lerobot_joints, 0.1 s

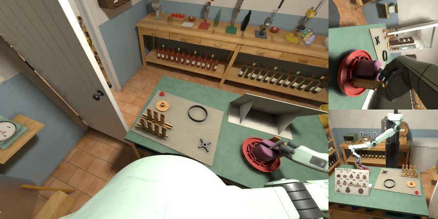R joints 83 56 36 54 -108 -156, 342 -627 166, 64 -22 -74, 36 93 3, 19, tips 20 37 149, 31 75 150, 8 75 150, -13 48 78. Torso joints 719. Base. Camera 104 1 820, 59 2 -80, 3 -100 0
{"j1.pos": 83.1, "j2.pos": 56.2, "j3.pos": 36.0, "j4.pos": 53.8, "j5.pos": -108.5, "j6.pos": -156.1, "grip.pos": 16, "thumb_x.pos": 19.5, "thumb_y.pos": 37.1, "thumb_z.pos": 148.7, "index_x.pos": 31.2, "index_y.pos": 75.0, "index_z.pos": 150.3, "middle_x.pos": 7.9, "middle_y.pos": 74.5, "middle_z.pos": 149.9, "ring_x.pos": -13.3, "ring_y.pos": 48.4, "ring_z.pos": 78.4, "t1.pos": 718.9, "forward.pos": 0.0, "left.pos": 0.0, "turn_left.pos": 0.0}

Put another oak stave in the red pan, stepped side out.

{"j1.pos": 83.1, "j2.pos": 55.9, "j3.pos": 38.5, "j4.pos": 54.5, "j5.pos": -109.7, "j6.pos": -154.2, "grip.pos": 16, "thumb_x.pos": 19.5, "thumb_y.pos": 36.9, "thumb_z.pos": 148.7, "index_x.pos": 31.2, "index_y.pos": 75.4, "index_z.pos": 149.8, "middle_x.pos": 7.8, "middle_y.pos": 74.0, "middle_z.pos": 149.8, "ring_x.pos": -13.3, "ring_y.pos": 48.5, "ring_z.pos": 78.7, "t1.pos": 718.9, "forward.pos": -0.1, "left.pos": 0.0, "turn_left.pos": 0.0}
